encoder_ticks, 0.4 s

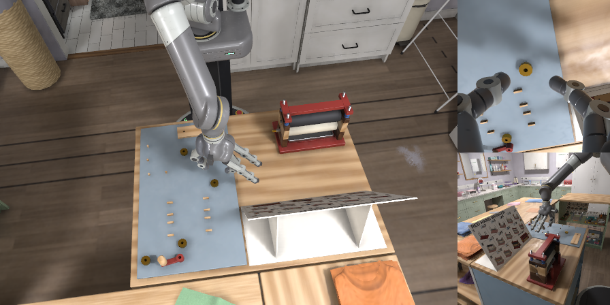R joints 29 37 36 105 -44 56 -64, 593 -5 104, -1 0 -100, 33 94 0, 52, tips 0 -44 176, 30 124 157, 0 31 178, -30 124 157. Torso joints 806. Base. Camera 1158 -5 1055, -54 4 -84, 13 99 -4
2379,2470,2462,3244,1553,2683,1320,52,0,-44,176,30,124,157,0,31,178,-30,124,157,806,0,0,2048

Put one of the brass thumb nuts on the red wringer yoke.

2387,2510,2445,3231,1530,2652,1282,25,0,-28,174,30,119,161,0,13,173,-30,120,161,806,0,0,2048
